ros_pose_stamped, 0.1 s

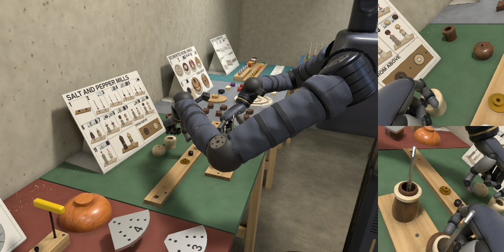R 400 -26 74, -21 25 -95, 77 64 0, 28, tips 17 18 107, 16 77 107, 6 45 65, -10 42 57, -22 41 52. L 581 42 68, -14 -20 -97, -84 55 0, 38, tips 16 -10 114, 15 -84 115, 7 -43 74, -10 -40 66, -21 -39 59. Base. Camera 120 1014 579, 38 -84 -39, -91 -41 2
right_pose: {position: {x: 0.4005, y: -0.0260, z: 0.0737}, orientation: {x: -0.417, y: -0.894, z: -0.068, w: 0.148}}
right_gripper: {position: 0.0279}
right_thumb: {thumb_x: 0.0168, thumb_y: 0.0179, thumb_z: 0.1066}
right_index: {index_x: 0.0164, index_y: 0.0770, index_z: 0.1075}
right_middle: {middle_x: 0.0060, middle_y: 0.0447, middle_z: 0.0646}
right_ring: {ring_x: -0.0097, ring_y: 0.0421, ring_z: 0.0574}
right_little: {little_x: -0.0215, little_y: 0.0409, little_z: 0.0525}
left_pose: {position: {x: 0.5812, y: 0.0421, z: 0.0683}, orientation: {x: 0.472, y: -0.873, z: 0.056, w: 0.109}}
left_gripper: {position: 0.0383}
left_thumb: {thumb_x: 0.0155, thumb_y: -0.0102, thumb_z: 0.1144}
left_index: {index_x: 0.0152, index_y: -0.0837, index_z: 0.1148}
left_middle: {middle_x: 0.0066, middle_y: -0.0433, middle_z: 0.0741}
left_ring: {ring_x: -0.0095, ring_y: -0.0399, ring_z: 0.0663}
left_little: {little_x: -0.0212, little_y: -0.0393, little_z: 0.0595}
base: {forward: 0.0000, left: 0.0000, turn_left: 0.000}

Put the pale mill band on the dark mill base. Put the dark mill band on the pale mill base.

right_pose: {position: {x: 0.4005, y: -0.0261, z: 0.0736}, orientation: {x: -0.417, y: -0.894, z: -0.068, w: 0.149}}
right_gripper: {position: 0.0126}
right_thumb: {thumb_x: 0.0166, thumb_y: 0.0217, thumb_z: 0.1059}
right_index: {index_x: 0.0169, index_y: 0.0726, index_z: 0.1065}
right_middle: {middle_x: 0.0060, middle_y: 0.0448, middle_z: 0.0646}
right_ring: {ring_x: -0.0098, ring_y: 0.0422, ring_z: 0.0572}
right_little: {little_x: -0.0213, little_y: 0.0410, little_z: 0.0525}
left_pose: {position: {x: 0.6225, y: 0.0242, z: 0.0573}, orientation: {x: 0.507, y: -0.855, z: 0.055, w: 0.092}}
left_gripper: {position: 0.0385}
left_index: {index_x: 0.0150, index_y: -0.0830, index_z: 0.1145}
left_middle: {middle_x: 0.0067, middle_y: -0.0434, middle_z: 0.0737}
left_ring: {ring_x: -0.0095, ring_y: -0.0400, ring_z: 0.0659}
left_little: {little_x: -0.0210, little_y: -0.0393, little_z: 0.0596}
